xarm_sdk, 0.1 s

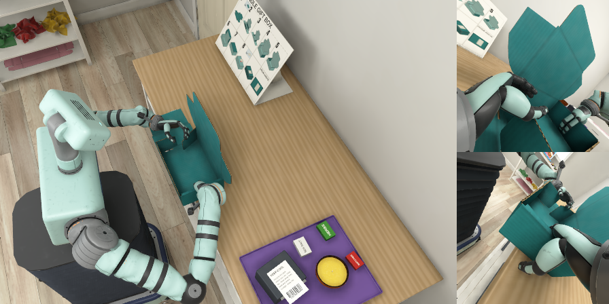R 424 -63 866, 1 -2 -100, -8 100 -2, 38, tips 13 14 104, 18 65 105, 4 65 105. L 405 173 926, 12 -99 -1, -99 -11 -11, 32, tips 17 -19 104, 18 -62 105, 5 -63 105. Base. Camera 313 -709 2202, 17 51 -84, 95 -30 1
right.set_servo_cartesian([423.6, -62.9, 865.7, -178.8, 0.3, -175.5])
right.set_gripper_position(400)
right.move_thumb(12.8, 14.1, 104.1)
right.move_index(17.8, 64.5, 104.9)
right.move_middle(3.7, 64.7, 105.2)
left.set_servo_cartesian([404.9, 172.6, 926.2, -94.2, -83.6, -169.2])
left.set_gripper_position(333)
left.move_thumb(17.3, -18.8, 104.1)
left.move_index(17.5, -62.4, 105.2)
left.move_middle(5.1, -63.5, 105.1)
base.move(0.0, 0.0, 0.0)

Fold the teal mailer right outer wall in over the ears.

right.set_servo_cartesian([424.6, -60.3, 853.6, -183.0, -0.2, -175.5])
right.set_gripper_position(423)
right.move_thumb(13.0, 12.9, 104.1)
right.move_index(17.4, 65.9, 105.0)
right.move_middle(3.7, 65.5, 105.2)
left.set_servo_cartesian([405.7, 172.3, 921.9, -91.5, -83.9, -171.8])
left.set_gripper_position(364)
left.move_thumb(12.8, -16.4, 104.3)
left.move_index(17.5, -62.6, 105.2)
left.move_middle(3.5, -62.8, 105.0)
base.move(0.1, -0.2, 0.0)
